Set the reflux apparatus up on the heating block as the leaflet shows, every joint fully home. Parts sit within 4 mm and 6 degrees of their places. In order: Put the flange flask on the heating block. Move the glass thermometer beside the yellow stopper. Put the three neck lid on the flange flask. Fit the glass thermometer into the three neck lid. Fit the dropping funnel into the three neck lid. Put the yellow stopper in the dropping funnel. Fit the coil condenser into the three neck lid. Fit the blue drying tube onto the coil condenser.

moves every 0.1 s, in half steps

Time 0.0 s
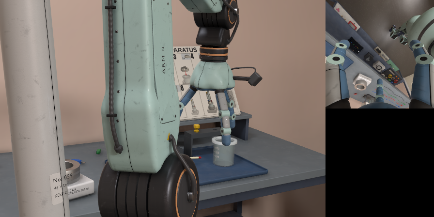C512 R529561495500600500434500425142t500418647i571541647m429541647e493471421

hold
B500499500
B501497498
B502493496
B503489495
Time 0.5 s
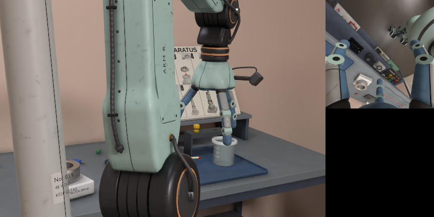C512 R530561496500600500434500425142t500418647i571541647m429541647e494471422

B504486493
B505483491
B506480490
B507477488
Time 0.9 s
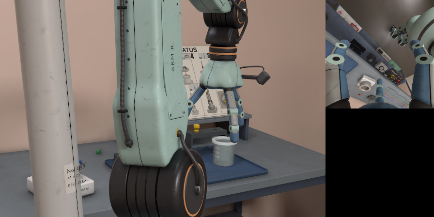C512 R536561502500600500432500427142t500418647i571541647m429541647e497471429

B507475487
B508472485
B509470484
B509468483
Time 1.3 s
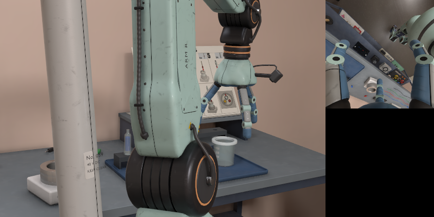C512 R545561511500600500429500430142t500418647i571541647m429541647e503471440

B509466483
B510464482
B510463481
B511462480
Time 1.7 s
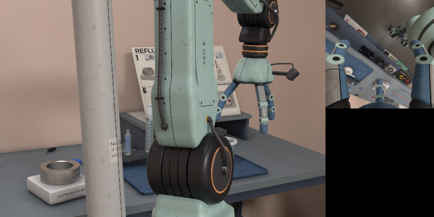C512 R557561523500600500425500434142t500418647i571541647m429541647e512471454

B511461480
B511461480
B511461480
B511461480
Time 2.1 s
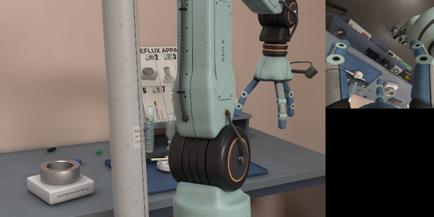C512 R572561535500600500421500439142t500418647i571541647m429541647e522471469

B510461480
B510462480
B510464481
B510466482
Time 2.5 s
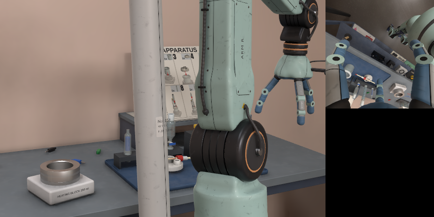C512 R587561546500600500417500444142t500418647i571541647m429541647e533471483

B509467483
B509469484
B508471486
B508474487
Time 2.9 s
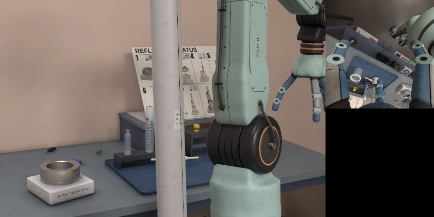C512 R599561554500600500415500448142t500418647i571541647m429541647e543471494

B507477488
B506479489
B505482490
B504485492
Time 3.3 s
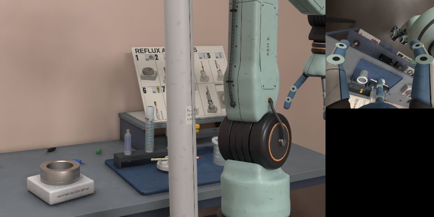C512 R608561559500600500413500451142t500418647i571541647m429541647e549471501

B503488494
B502492496
B502495497
hold
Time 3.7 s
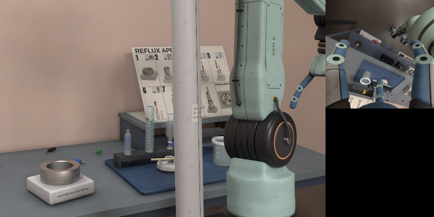C512 R612561561500600500412500452142t500418647i571541647m429541647e552471504

hold
hold
hold
hold
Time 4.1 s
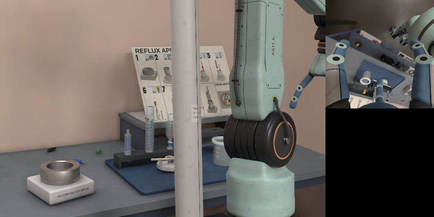C512 R612561561500600500412500452142t500418647i571541647m429541647e552471504

hold
R495502506500502500500
R490506513500506500500
R481510522500512500500
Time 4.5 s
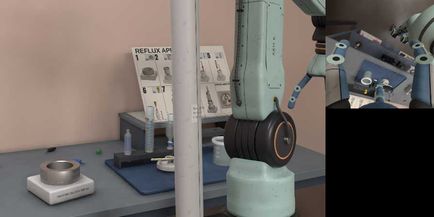C512 R610562563500600500411500455142t500418647i571541647m429541647e553471504

R473514534500518500500
R464518545500524500500
R458522553500528500500
R453526558502532501500
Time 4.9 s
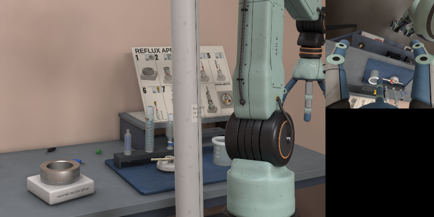C512 R602566573501600499404500473142t500418647i571541647m429541647e554472507

R452526559502532501500
R451524563502532501500
R452524561502532501500
R452526561502534501500
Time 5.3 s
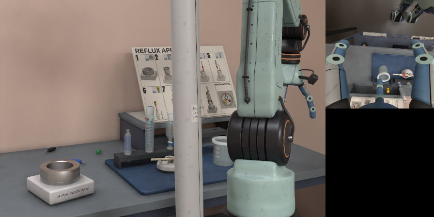C512 R592572587501600500400501497142t500418647i571541647m429541647e557473515

R452528561502534501500
R452528561502532501500
R452526561502532501500
R450526560501532503500
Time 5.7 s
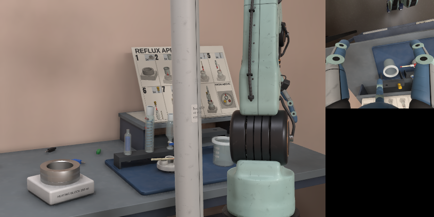C512 R581578600501600500402501522142t500418647i571541647m429541647e558476525

R450526560501532503500
R450526560502534501500
R450526560502534501500
R450526560502532501500
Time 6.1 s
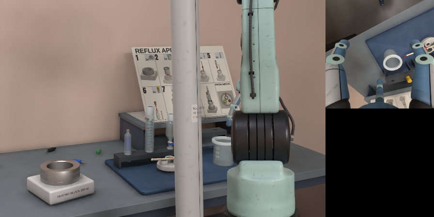C512 R570584614500600500411500546142t500418647i571541647m429541647e557481536

R452526559500532500500
R453526558500532500500
R454524556502530501500
R462518548502524501500
